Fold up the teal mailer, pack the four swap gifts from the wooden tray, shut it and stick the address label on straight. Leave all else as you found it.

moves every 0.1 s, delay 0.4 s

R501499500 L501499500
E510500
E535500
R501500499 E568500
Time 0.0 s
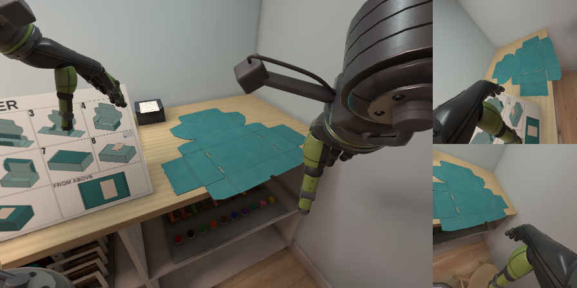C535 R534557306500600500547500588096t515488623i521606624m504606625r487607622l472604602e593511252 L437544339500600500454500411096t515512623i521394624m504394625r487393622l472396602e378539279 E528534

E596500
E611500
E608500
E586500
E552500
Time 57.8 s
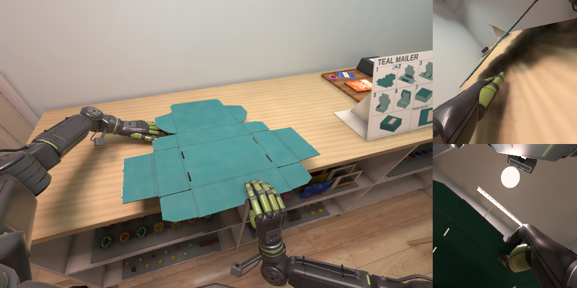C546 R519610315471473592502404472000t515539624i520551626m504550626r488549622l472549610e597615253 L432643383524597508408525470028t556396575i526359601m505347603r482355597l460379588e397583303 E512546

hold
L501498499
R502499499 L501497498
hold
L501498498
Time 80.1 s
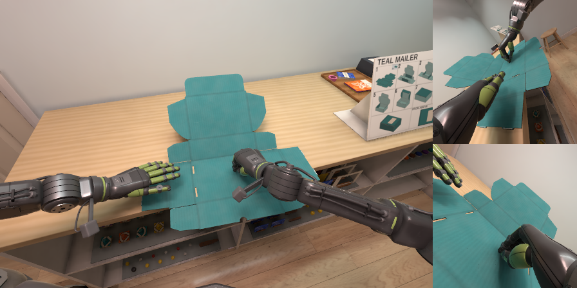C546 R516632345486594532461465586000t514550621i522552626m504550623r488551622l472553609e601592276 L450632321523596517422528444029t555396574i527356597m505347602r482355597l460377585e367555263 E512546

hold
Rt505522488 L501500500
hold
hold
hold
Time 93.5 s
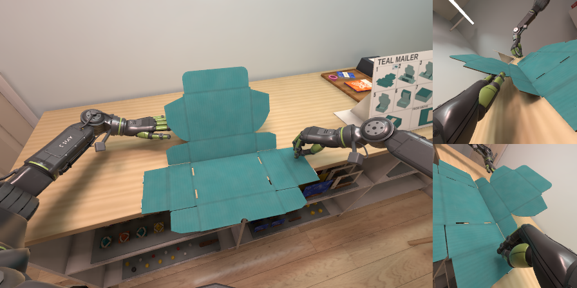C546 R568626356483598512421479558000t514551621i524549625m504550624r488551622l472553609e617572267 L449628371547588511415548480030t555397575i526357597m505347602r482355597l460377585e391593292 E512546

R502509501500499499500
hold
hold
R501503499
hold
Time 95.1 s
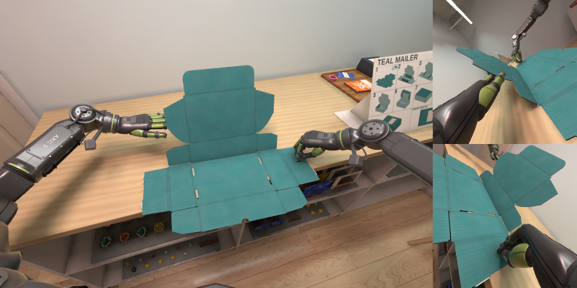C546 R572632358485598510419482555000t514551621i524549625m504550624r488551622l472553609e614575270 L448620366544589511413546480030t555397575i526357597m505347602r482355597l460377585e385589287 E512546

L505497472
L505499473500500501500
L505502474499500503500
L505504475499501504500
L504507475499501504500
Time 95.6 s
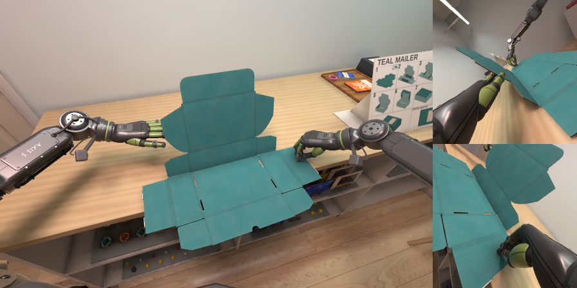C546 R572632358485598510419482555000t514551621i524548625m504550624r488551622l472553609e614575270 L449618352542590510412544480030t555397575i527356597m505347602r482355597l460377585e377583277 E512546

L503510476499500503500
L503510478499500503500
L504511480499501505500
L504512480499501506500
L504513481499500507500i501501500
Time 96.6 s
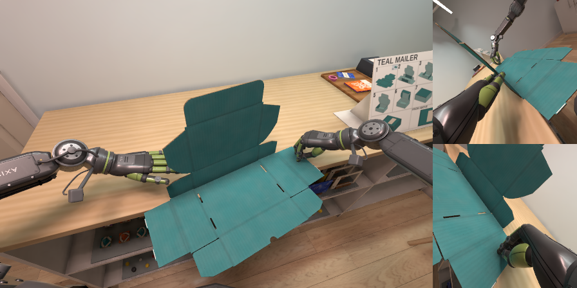C546 R572632358485598510419482555000t514551621i524548625m504550624r488551622l472553609e614575271 L453627327529595507407530478030t555397575i526356596m505347602r482355597l460377585e369567268 E512546

L502506496
L501502498m502500500
L501500499500500501500
hold
hold
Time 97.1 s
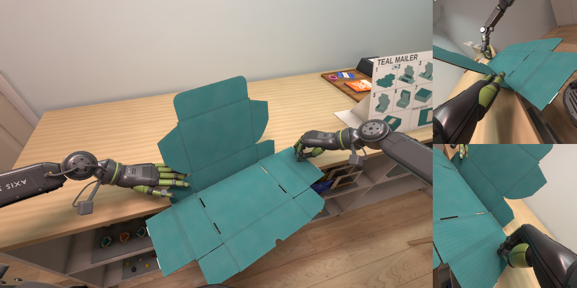C546 R572632358485598510419482555000t514551621i524548625m504550624r488551622l472553609e614575271 L454634323519598505404520478030t555397575i527356596m503347602r482355597l460377585e370570268 E512546

L499501503500501500500m502500500
L498502507m503500499
L498502509500501500500
L497502510i499500500
L497501511500501501500m502498498
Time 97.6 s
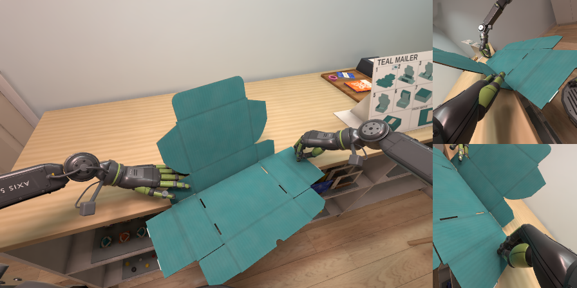C546 R572632358485598510419482555000t514551621i524548625m504550624r488551622l472553609e614575271 L454635322518598504404519478030t555397575i527357597m503347602r482355597l460377585e370570268 E512546

L497500512500501501500i497501501
L497500514
L497500515501501501500i496501502
L497499516i495502502
L497499517500501501500m502499499
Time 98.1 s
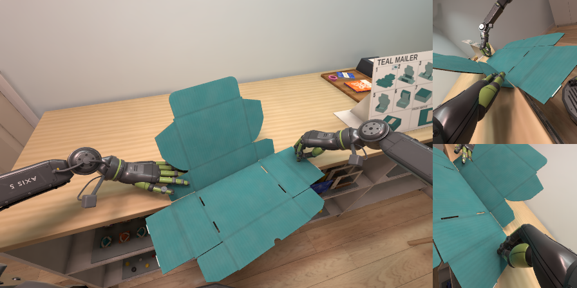C546 R572632359485598510419482555000t514551621i524548625m504550624r488551622l472553609e614575271 L453636328519598503404519480030t555397575i529356596m505348603r482355597l460377585e372575270 E512546

L497499517500501501500i494503503m502498498
L497499516
L497499515500501500500i493502503
L497499515
L498500514i493503504
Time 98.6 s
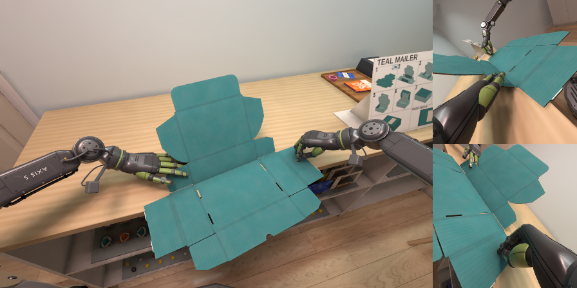C546 R572632359485598510419482555000t514551621i524548625m504550624r488551622l472553609e614575271 L451636336519598503403519482030t555397575i529356595m504347603r482355597l460377585e375582274 E512546

L498500514501501501500i492503504
L498499514
L499499514i492504504m504498498
L500499513500500501500i492506506m505498498
L500499512i492505505m505498497
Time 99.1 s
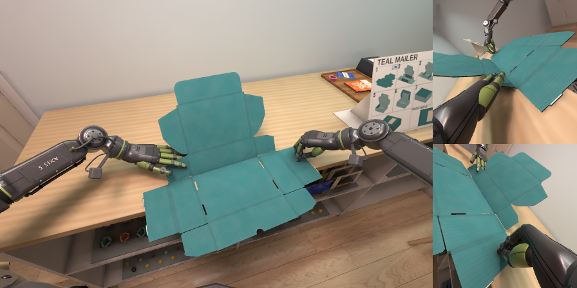C546 R572632358485598510419482555000t514551621i524548625m504550624r488551622l472553609e614575271 L449636345519598503403519484031t555397575i529355595m503347602r482355597l460377585e379587279 E512546

L499500512500500500500i491504503m506500500
L499501512501501500500i491504503m506500499
L500500513501501501500i491504504m506498497
L500500512i491504505m507498497
L500499507i490504505m507498497
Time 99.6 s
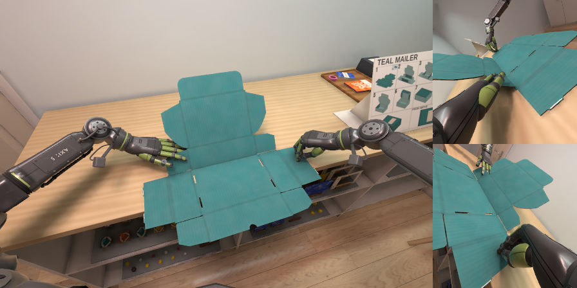C546 R571632358485598510419482555000t514551621i524548625m504550624r488551622l472553609e614575271 L449636352519598502403519487030t555397575i528356596m502346602r482355597l460377585e384590284 E512546

L500499502m507499498
Li490506506
hold
L499499499i489507507m507499498
L493495498
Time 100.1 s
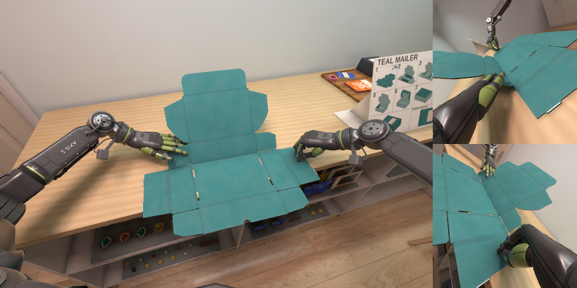C546 R571632358485598510419482555000t514551621i524548625m504550624r488551622l472553609e614575270 L448636358519598502403519488031t555397575i528355595m503346601r482355597l460377585e388591289 E512546

L486490497m508499499
L482487497i490507507m508499499
L481486497
Rm501492496 L481485497m506498498
L480485498i493504504
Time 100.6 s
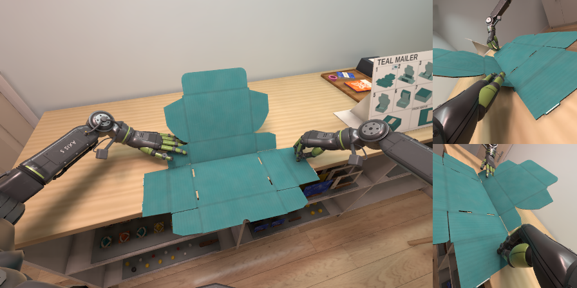C546 R571632358485598510419482555000t514552621i524548625m504550624r488551622l472553609e614575270 L447636358519598502403519488030t555397575i527355595m503348603r482355597l460377585e387591288 E512546

L480485500m506497497
L479486501i495503502m505498497
L481487503i496502502m504497496
L483489506m504499498
L488493513500498498500i497500500
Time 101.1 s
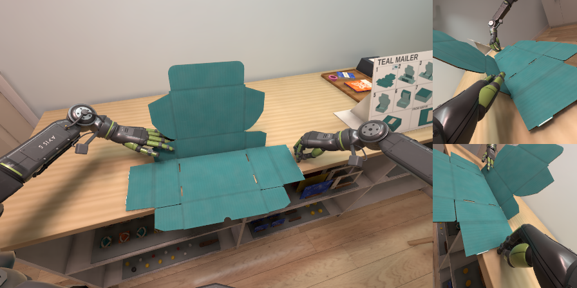C546 R572633358485598510419482555000t514552621i524548625m504550624r488551622l472553609e614575270 L437629357518598502402519488029t555397575i524359599m506347602r482355597l460377585e382586285 E512546

L493496520501497495500m503499498
L495497525501496494500i498499499m503497496
L494497529501495495500i498498498m502497495
L494498530502495495500i499497497m502497495
L496498528502495495500i499497497
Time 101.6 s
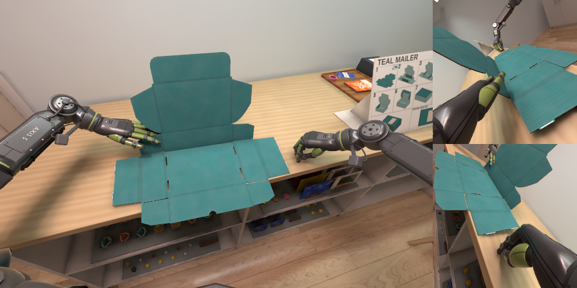C546 R572633358485598510419482555000t514552621i524548625m504550624r488551622l472553609e614575270 L427624361520598503403520487027t555397575i524361602m506347603r482355597l460377585e382583286 E512546

L499498522502495495500i499496496m501497495
L502498515502496495500i499497496m501497494
L507499508501497496500i499497497m500497494
L513500504501499497500i500497496m500496493
L520502503502500497500m500496492
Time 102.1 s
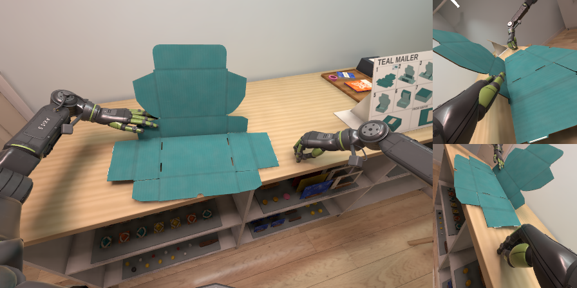C546 R572633358485598510419482555000t514552621i524548625m504550624r488551622l472553609e614575270 L424623376530595507407531479028t555397575i525360600m506347603r482355597l460377585e392585298 E512546

L526503503502500497500i501500499m499495492
L530503502501500497500m500497495
L531503500501500497500i500502502m500501499
L520502499i499503504m501502501
L507499499i499503504
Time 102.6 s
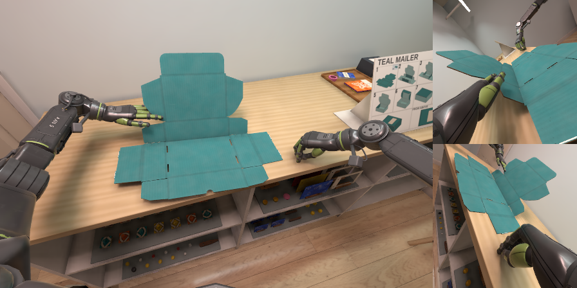C546 R572633358485598510419482555000t514552621i524548625m504550624r488551622l472553609e614575270 L428623382536593509410538476031t555397575i525355595m506346602r482355597l460377585e397586301 E512546

Li499503504m501500500
Li499502503
R500499499500500499500 Lm501499500
R500494500498500498500t503512493i496491495m501496498r500502500l500502500 Li498502503m501499500
R499488501497501496500t502497500i497499498m500502500r500505500l500505500 Lm501499501
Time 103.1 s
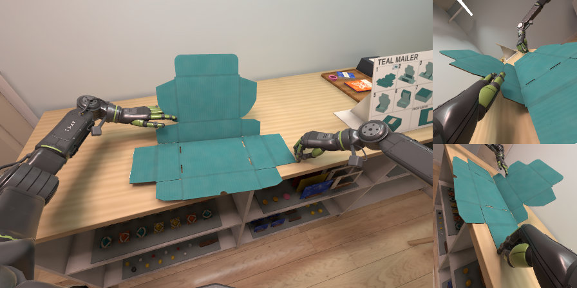C546 R571633358485598510419482555000t514552621i524548625m504550624r488551622l472553609e614575270 L441625383541591511412542477031t555397575i527355594m504346599r482355597l460377585e399590301 E512546

R498487502497501495500t501480503i499512500m500514501r500513500l500510500 Lm502500501
R497491502497502495500t501485504i499508501m500507501r500506500l500506500 Li498501501
R498495503497504495500t502475504i500514501m500518502r500511500l500514500
R499498504497506496500t501489502i499508501m500505501r500504500l500505500 Lm502500500
R499500504497507496500t500483500i500517500m500515500r500515500l499514500
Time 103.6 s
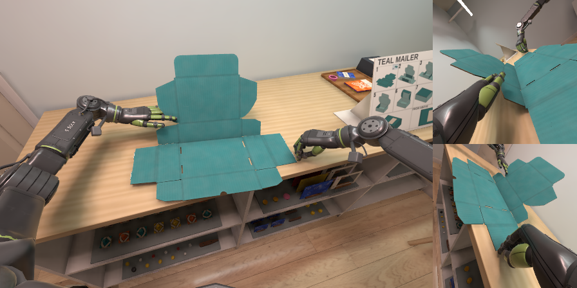C546 R571631358489599507418486556000t514551621i522549625m504551624r488553621l473555609e613573271 L441625383541591511412542477030t555397575i527357597m504346600r482355597l460377585e399590301 E512546

R499501502497506496500t500479500i499521500m500515500r500519500l499519500 Li497500500
R500501500498504497500i500519500l500518500 Li497500499
R500502499m500511500r500511500
R500504498e498499502
R500504498 Li498499499e503503502
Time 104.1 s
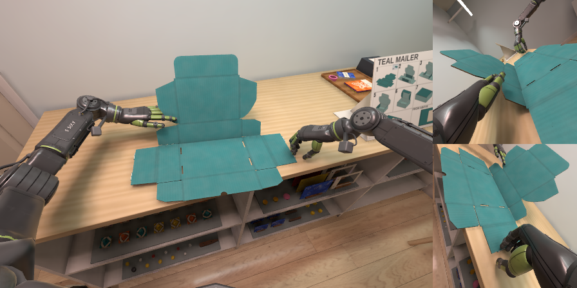C546 R571629360497600502423497563025t515527624i521567626m504568626r488567622l472569609e612569275 L441625383540591511412542477030t555397575i527358598m504346601r482355597l460377585e399590301 E512546

R501504499 Lm502500500
R500505499
R500505500 Li498501501m501501501
R500507499m500501500
R501507498 Lm501500500
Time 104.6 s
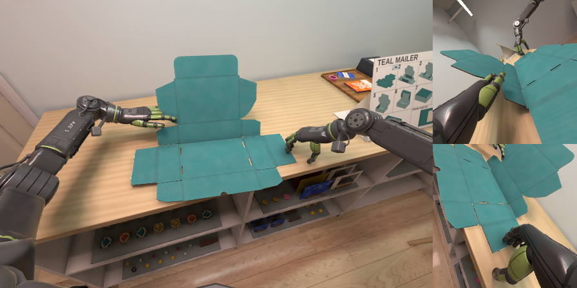C546 R571631360500600500425500566062t515508624i521585626m504585626r488586622l472588609e611568276 L441625383540591511412542477030t555397575i527357597m504346602r482355597l460377585e399590301 E512546

Li498501501
Rm500503500
hold
R501505498 Lm501499499
R501499498m500502501
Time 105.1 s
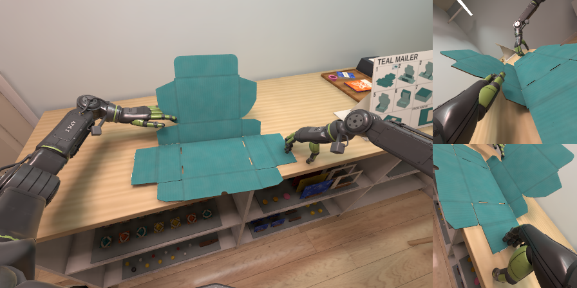C546 R570632361499600501425499566061t515508624i521585625m504584625r488586622l472588609e611569276 L441625383540591511412542477029t555397575i526357597m504348603r482355597l460377585e400590302 E512546

R501492498i499501500
R500486498 Li498500501
R499483498m500499500
R499486498e500491501 Li498499500
R498490498t500498500i501501500m500500499r500501500l501502500
R496494498500503500500m500501500 Li499499499
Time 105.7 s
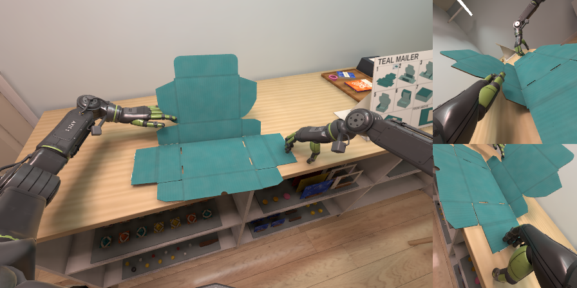C546 R570631361500600500425500566063t515508624i521586626m504587626r488586622l472587609e611568276 L441625383540591511412542477029t555397575i526358597m504347602r482355597l460377585e399590301 E512546

R492496498500507500500t500497500i500502500m500502500r500503500l500502499 Li499501501
R484496499500508500500i500502500m500502500 Lm502499498
R477496499500508500500t500497500i500503500m500503500r500503500l500503499
R471496499500508500500 Li499500500m502498498
R467497500500508500500t500497500i500503500m500503500r500503500l499505498e489490513 Lm501499499
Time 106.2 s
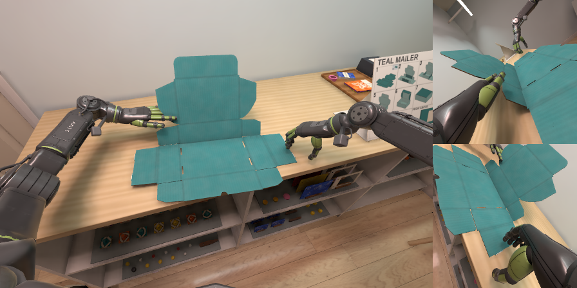C546 R569625360500600500426500567064t515507624i521586625m504587625r488587622l473590609e612565275 L441625383541591511412542477030t555397575i527355595m504347603r482355597l460377585e399591301 E512546

R461498501501508500500 Lm501499499
R459499501501508500500t500497500i500503500m500503500r500503500l500503499
R457497501500508501500
R457498500500509501500t500497500i500503500m500503500r500503500l500505498
R456498501500509500500e472493521 Li498501501
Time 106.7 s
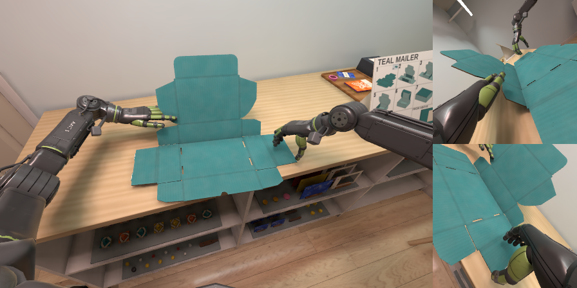C546 R556623361500600500437500578071t515504624i521590625m504590625r488590622l473592608e609560279 L441625383541591511412542477031t555397575i527355596m504346601r482355597l460377585e399590301 E512546

R456497502500508500500t500497500i500503500m500503500r500503500l500503499
R457497502500508500500 Li498501501
R459498501500509500500t500497500i500503500m500503500r500503500l499504498 Li498502502
R462497501501509500500
R466498501501508501500t500497500i500503500m500503500r500503500l500503499e470499513
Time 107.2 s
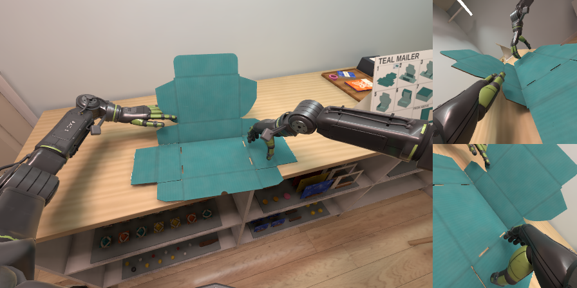C546 R532623362500600500451500587079t515500624i521594626m504594625r488595622l473594607e597556289 L441624383540591511412542477031t555397575i527356596m504346602r482355597l460377585e399590301 E512546

R472499501500508501500
R477500501500508500500
R482503500500506500500
R485504500501505500500 Li498501500
R489508501501505500500
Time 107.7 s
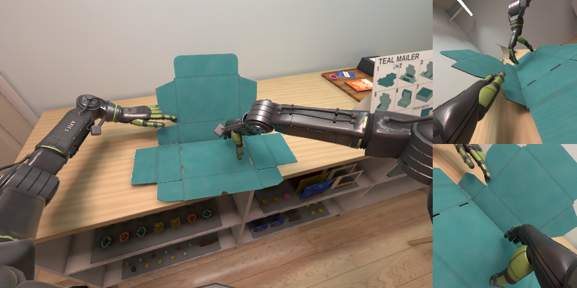C546 R510622363500600500465500594088t515496624i521598626m504598625r488598622l472599605e581556297 L441625383541591511412542477030t555397575i527357597m504346602r482355597l460377585e400590301 E512546

R491510501500504500500 Li498501501
R495506500 Li498501502
hold
hold
R501502499 Li498500500
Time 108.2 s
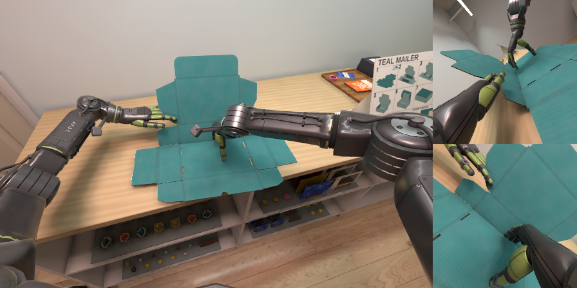C546 R500625364500600500476500597090t515494624i521600625m504599625r488600622l473598605e570558301 L442626383541591511412542477030t555397575i527358597m504346602r482355597l460377585e400591301 E512546

R501506500
R501507499
R501506499
R501506499
R501506499
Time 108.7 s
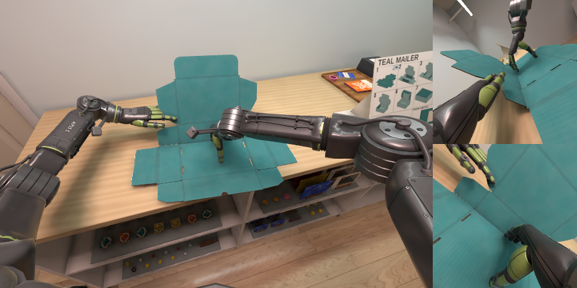C546 R499628365500600500478500598090t515494624i521600625m504599625r488600622l473598605e568560301 L442625383541591511412542477030t555397575i527357597m504347602r482355597l460377585e400591301 E512546

R502507499 Li499500501
R502509499
Re496501501
Li499503503
hold
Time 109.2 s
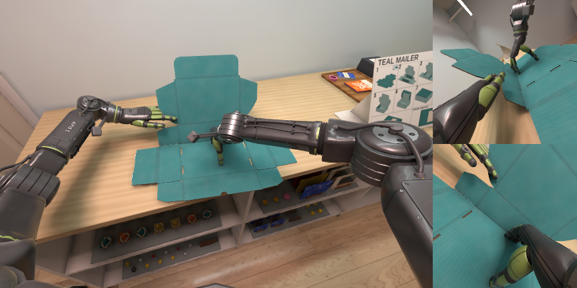C546 R499631365500600500478500598090t515494624i521600625m504600625r488600622l473598605e568562301 L442626383540591511412542477030t555397575i526357597m504347602r482355597l460377585e400591301 E512546

hold
R502506498 Li499499499
Rm500501502 L501499499i499499498m502499499
Rt500502501 L499501498i498499498
L498503497i498499498
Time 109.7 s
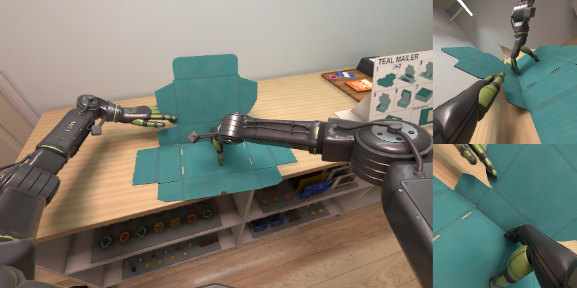C546 R499632366500600501478498598091t515493624i521600626m504599624r488600622l473598605e567562302 L442625383541591511412542477029t555397575i527358599m504347602r482355597l460377585e400590301 E512546

L496504496i499500499
L494503497i500499499
L494502497i500499499
L494501496i500498499m500501500
Rt500502500m500502501 L493500496i500501502
L492499497m500501500
